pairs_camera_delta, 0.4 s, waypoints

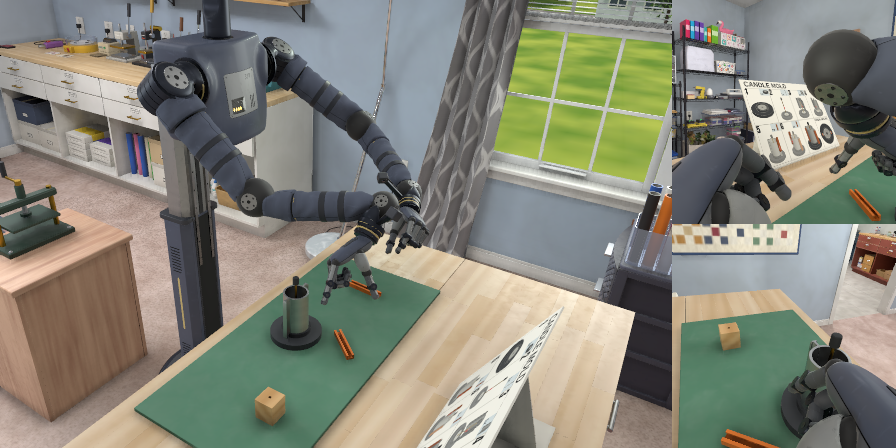R 30 159 1210, 8 99 -7, -95 6 -31, 72, tips 15 -12 123, 15 105 124, 6 44 74, -10 40 66, -22 40 59. L 145 61 1366, -48 82 -31, -48 5 88, 14, tips 15 -26 124, 15 -67 126, 6 -44 74, -10 -40 66, -21 -39 60. Base. Camera 814, 3 -88 -47

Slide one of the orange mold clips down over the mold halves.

R: position x=-5 y=+13 z=+6 rotation rx=+0.1 ry=-0.2 rz=-0.1 grip=-21 thumb thumb_x=+0 thumb_y=+17 thumb_z=+2 index index_x=+0 index_y=-11 index_z=+2 middle middle_x=+0 middle_y=+0 middle_z=+0 ring ring_x=+0 ring_y=+0 ring_z=+0 little little_x=+0 little_y=+0 little_z=+0 | L: position x=+0 y=+0 z=+0 grip=+1 thumb thumb_x=+0 thumb_y=+0 thumb_z=+0 index index_x=+0 index_y=+0 index_z=+0 middle middle_x=+0 middle_y=+0 middle_z=+0 ring ring_x=+0 ring_y=+0 ring_z=-1 little little_x=+1 little_y=+0 little_z=+0 | base forward=+0 left=+0 turn_left=+0.0
